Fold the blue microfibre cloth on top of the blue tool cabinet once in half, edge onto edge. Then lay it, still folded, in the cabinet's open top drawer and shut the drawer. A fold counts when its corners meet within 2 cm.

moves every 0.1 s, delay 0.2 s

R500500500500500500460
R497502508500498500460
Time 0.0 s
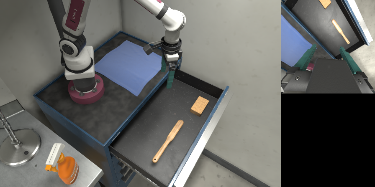C550 R527649389500600500517500401080

R493504520500496500460
R488507533500494500473
R484510544500492500500
R482511550500490500500
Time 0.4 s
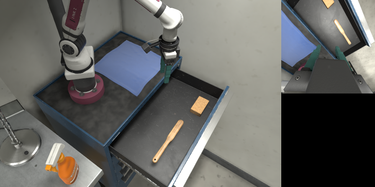C550 R525650394500600500521500402042

R481511551501489500500
R481511552501490501500
R481511552501490501500
R481511552502490500500
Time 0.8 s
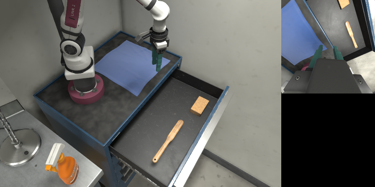C550 R518655414501600499534499406036

R481512552502490500500
R481512552502490501500
R480511552502489501500
R481511552502489501500
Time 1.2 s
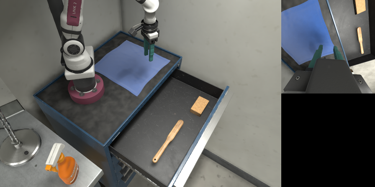C550 R510660436501600499547498412036

R481511552502490500500
R481512552502490500500
R481512552502490501500
R481512553502490501500
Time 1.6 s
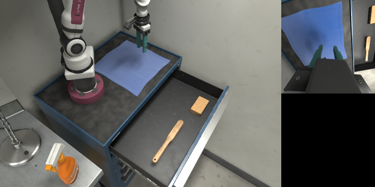C550 R502664457501600499559498419036

R481511553502490501500
R481511552501490501500
R481511552501490501500
R480513552502490500500
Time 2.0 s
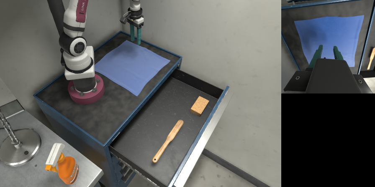C550 R494669478500600499570499429036

R479515551502490500500
R478519547502492501500
R475526542502495501500
R476528532502497500500
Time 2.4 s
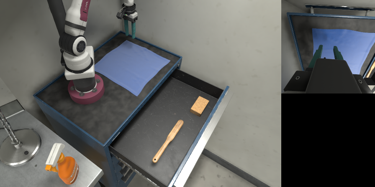C550 R486675499501600498579498439036

R480525523
R487516513
R494507506
R499502502
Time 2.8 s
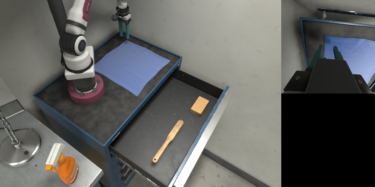C550 R477685510501600499582499442036

hold
hold
hold
R501508501500501500500
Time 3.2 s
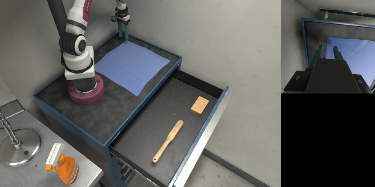C550 R476686511500600500582500442036

R502517501500502500500
R502520501
R501517501500501500500
R500514501
R500512500501500500491
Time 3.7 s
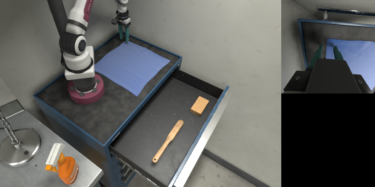C550 R477691511500600500581500441036

R502507499501500500500
R503503497500500500482
R503503497
R503503497500500501491
